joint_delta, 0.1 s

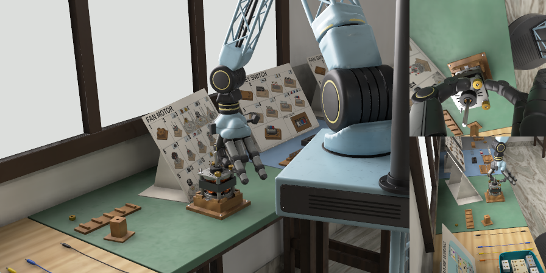R joints 53 36 22 126 -33 24 -147, 488 -289 917, 0 0 -100, -80 60 0, 25, tips 0 -26 157, 30 124 158, 0 23 160, -30 123 159. Torso joints 580. Base. Camera -184 1257 1524, 42 -86 -29, -90 -42 -6

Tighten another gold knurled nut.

R500500500500500500501498t500502500i500501499m500499500r500502498 B500500500
